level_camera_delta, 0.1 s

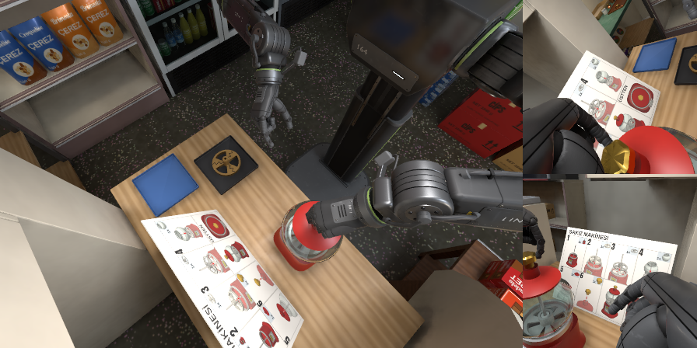R 42 504 325, 47 77 -43, -67 0 -74, 37, tips 12 5 104, 12 74 106, 6 36 62, -9 34 55, -18 32 50. L 124 502 116, 3 100 -1, 100 -3 8, 17, tips 14 -19 104, 12 -60 105, 5 -38 52, -8 -35 48, -18 -35 43. Base. Camera 1667, -1 92 40, 100 1 0

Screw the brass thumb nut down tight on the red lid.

R500500500500500500499t500500500i500500500m500500500r500500500l500500499 L499500499502567502485t499484496i503518495m500500500r500499499l500500500 B500500500
